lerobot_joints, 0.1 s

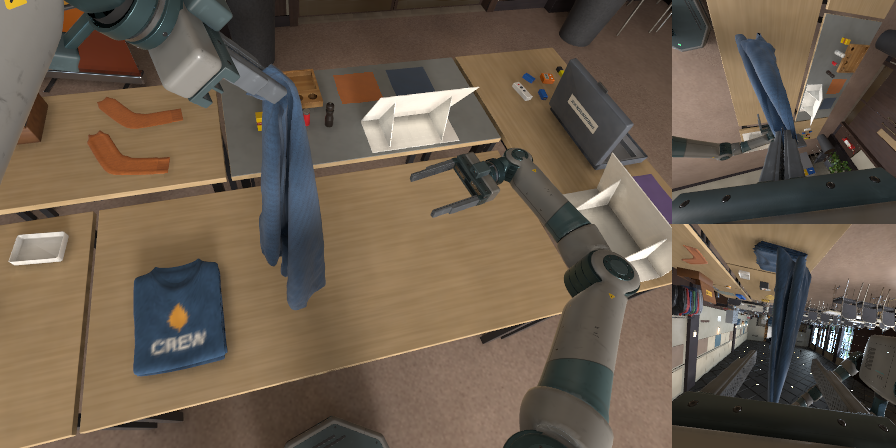R joints 66 69 -69 61 -10 92 -97, 601 -456 549, 11 99 -5, -99 10 0, 100. L joints 143 4 -119 48 -14 78 -52, 636 -105 946, 15 -62 -77, 98 1 19, 3. Torso joints 936. Base. Camera 281 13 1253, 41 -28 -86, -46 -89 7
{"right_j1.pos": 65.6, "right_j2.pos": 68.6, "right_j3.pos": -69.2, "right_j4.pos": 61.4, "right_j5.pos": -9.8, "right_j6.pos": 92.1, "right_j7.pos": -96.5, "right_grip.pos": 78, "left_j1.pos": 142.7, "left_j2.pos": 4.0, "left_j3.pos": -118.6, "left_j4.pos": 47.7, "left_j5.pos": -14.1, "left_j6.pos": 77.7, "left_j7.pos": -51.9, "left_grip.pos": 2, "t1.pos": 935.9, "forward.pos": 0.0, "left.pos": 0.0, "turn_left.pos": 0.0}

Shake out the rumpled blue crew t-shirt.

{"right_j1.pos": 65.5, "right_j2.pos": 68.0, "right_j3.pos": -69.2, "right_j4.pos": 59.5, "right_j5.pos": -9.8, "right_j6.pos": 93.4, "right_j7.pos": -96.8, "right_grip.pos": 78, "left_j1.pos": 142.2, "left_j2.pos": 3.0, "left_j3.pos": -118.6, "left_j4.pos": 46.2, "left_j5.pos": -14.1, "left_j6.pos": 78.1, "left_j7.pos": -51.9, "left_grip.pos": 2, "t1.pos": 935.9, "forward.pos": 5.4, "left.pos": -9.8, "turn_left.pos": -0.9}
